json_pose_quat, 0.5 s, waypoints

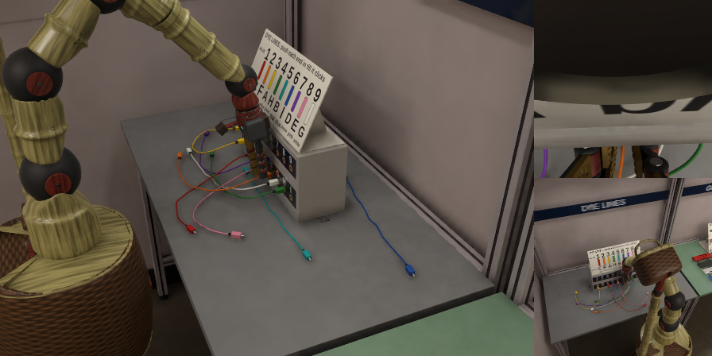R 561 96 924, 17 1 -99, -1 -100 -1, 13. Base. Camera 83 -1185 1737, 31 80 -52, 93 -38 -3
{"arm": {"position": [0.561, 0.096, 0.924], "rotation": [0.005, -0.997, 0.005, -0.083], "gripper": 0.013}, "base": [0.000, 0.000, 0.000]}

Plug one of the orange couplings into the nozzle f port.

{"arm": {"position": [0.575, 0.095, 0.925], "rotation": [0.003, -0.996, 0.007, -0.090], "gripper": 0.000}}
